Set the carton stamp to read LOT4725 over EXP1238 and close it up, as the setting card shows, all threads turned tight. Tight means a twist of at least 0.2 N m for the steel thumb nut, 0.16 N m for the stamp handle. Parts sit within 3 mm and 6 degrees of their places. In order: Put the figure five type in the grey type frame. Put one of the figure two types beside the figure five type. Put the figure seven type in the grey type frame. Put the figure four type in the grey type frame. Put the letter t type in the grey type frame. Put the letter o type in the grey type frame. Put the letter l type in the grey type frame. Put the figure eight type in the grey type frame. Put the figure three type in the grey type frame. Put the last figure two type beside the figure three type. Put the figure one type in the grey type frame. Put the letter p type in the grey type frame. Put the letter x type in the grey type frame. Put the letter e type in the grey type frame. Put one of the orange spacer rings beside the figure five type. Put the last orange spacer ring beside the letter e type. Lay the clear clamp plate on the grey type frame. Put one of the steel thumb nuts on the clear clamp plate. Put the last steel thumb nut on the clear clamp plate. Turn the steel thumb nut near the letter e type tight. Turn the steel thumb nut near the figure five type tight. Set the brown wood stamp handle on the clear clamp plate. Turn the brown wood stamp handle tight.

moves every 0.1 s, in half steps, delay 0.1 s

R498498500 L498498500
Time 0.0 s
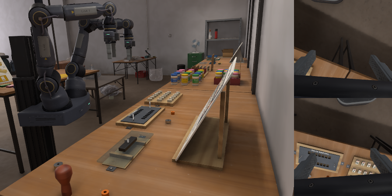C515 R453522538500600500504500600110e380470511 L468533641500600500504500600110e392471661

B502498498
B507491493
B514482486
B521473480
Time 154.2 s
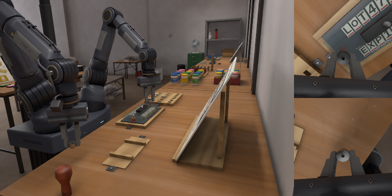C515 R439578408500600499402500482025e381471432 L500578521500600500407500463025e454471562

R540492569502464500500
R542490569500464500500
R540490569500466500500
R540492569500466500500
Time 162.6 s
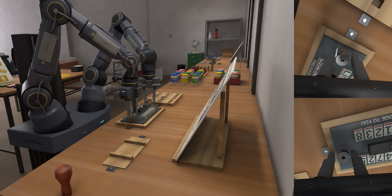C515 R480579475500600500541500591033e421472458 L500579521500600500600500510033e463476574

R498500500500390500500 L498498500500388500500
R498498500502392500500 L498498498500392500500
R498498498502388500500 L498498498500388500500
R498498498500390500500 L498498500500390500500
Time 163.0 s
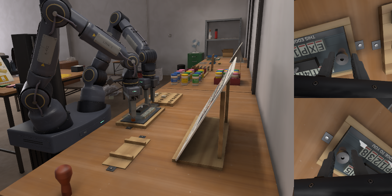C515 R480579475500600500460500592033e422474451 L500579521500600500559500581033e461475571

R498498500500388500500 L498498500500388500500
R498498500500390500500 L498500500500388500500
R498500500500390498500 L498500500500390500500
R498500500500390498500 L498498500500392500500
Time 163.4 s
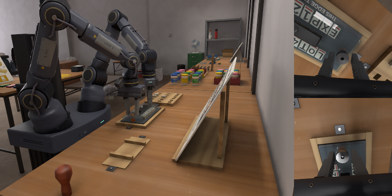C515 R480579475499600500405499531033e423476444 L500579521500600500479500598033e459473568

R498500500500392500500 L498498500500392500500
R498498500500392500500 L498498500500392500500
R498498500500388500500 L498498500500388500500
R498500500500390500500 L498498500500388498500
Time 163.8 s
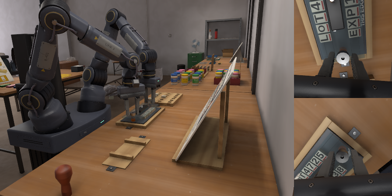C515 R480579475500600500413500451033e425479438 L500579521499600500414500551033e457472565

R498500500500392500500e508512479 L498500500500392498500
R498498500500398500500 L498498500500400500500e497498490
R498498500500436500500 L498498500500436500500
hold
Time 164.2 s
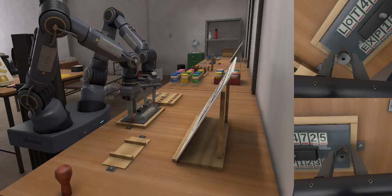C515 R480579475500600500476500403033e427482433 L500579521500600500404500472033e455471562

hold
R498500500500500500480 L498498500500500500480
hold
hold
hold
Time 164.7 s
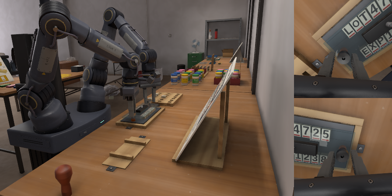C515 R480579475500600500486500401033e427483432 L500579521500600500407500463033e455471562

hold
hold
hold
hold
R498498498500546500500 L500500502500546500500
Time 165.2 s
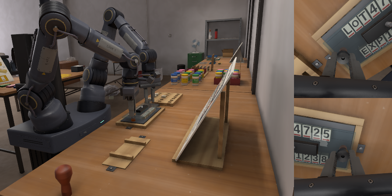C515 R480579475500600500486500401025e427483432 L500579521500600500407500463023e455471562

R498498498500594500500 L500500502500594500500
R498498498500612500500 L498500502500610498500
R498498498500612500500 L498500502500610500500
R498498498498610500500 L498500502500610500500
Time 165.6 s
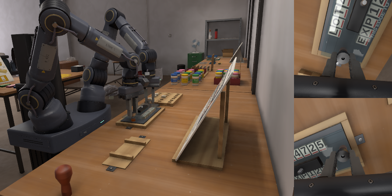C515 R480579475500600501428500430025e426480436 L500579521500600500404500527023e456472564

R496498496498610500500 L498500502500610500500
R496498496500610500500 L498500502500610500500
R496498496498612502500 L498500502500610500500
R496498496498614502500 L496500502500612500500
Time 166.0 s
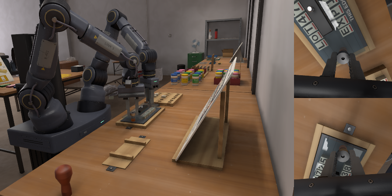C515 R481579475500600501400500505025e424477442 L500579520500600500456500590023e458473567

R494498497498612502500 L496500502500610500500
R494498497500610502500 L496500502500608500500
R494498497500612502500 L498500504500610500500
R492498497498614502500 L498500504500612500500
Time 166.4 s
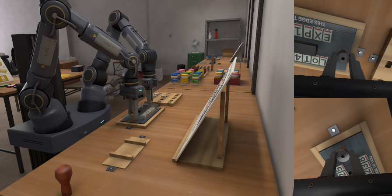C515 R481579475501600501437500578025e423475448 L500579520500600500536500593023e460474570

R492498499498612502500 L498500504500612500500
R494498501500614502500 L498500504500612500500
R496498500500614500500 L498500504500612500500e514510519
R496498498500612500500 L498500504500610500500
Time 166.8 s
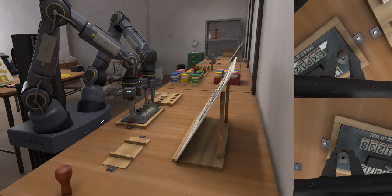C515 R480579475500600500517500599023e421473455 L500579520500600500594500535023e462475572

R496498498500610502500 L498500504500610498500
R496498498500612502500 L498500504502612498500
R496498498500610500500e496498545 L500500504502610498500
R496498498500612500500 L500500504502610498500
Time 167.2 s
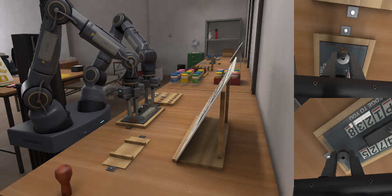C515 R480579475500600500584500554023e420472462 L499579520500600500589500453023e464477576

R496498498500612500500 L500500504502608498500
R496498498500614500500 L500500504500612498500
R496498496500614500500 L500500504500614498500
R494500497500612502500 L502500504500612498500e518518521
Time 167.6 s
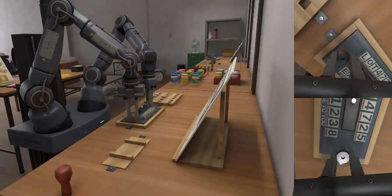C515 R481579475500600500596500474023e419472472 L499579520500600500525500403023e467480579

R494500497500604502510 L502500504500602498510
R494498499498564502500 L502500502500564498500
R494498499498524502500 L500500502
hold
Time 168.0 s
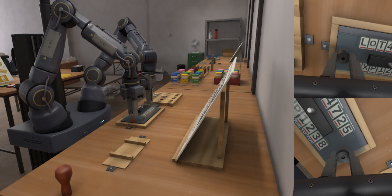C515 R481580475500600500565500424027e419473480 L500579520500600500466500406023e469483582

R496498498500500500500
L498498500500500500500
R498500500500492500500 L498498500500492500500
R498500500500454500500 L498498500500454500500
